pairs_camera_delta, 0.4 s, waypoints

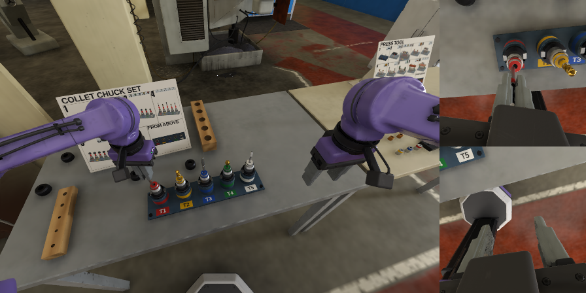R 247 72 427, 0 66 76, 98 -15 13, 59. L -213 80 508, 0 66 75, 100 2 -1, 7. Base. Head 0 49. Camera 1472, 0 -66 -75

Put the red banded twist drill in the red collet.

R: position x=+0 y=+0 z=+0 rotation rx=+0.0 ry=-0.1 rz=-0.1 | L: position x=+4 y=+1 z=+4 grip=-7 | base forward=+0 left=+0 turn_left=+0.0
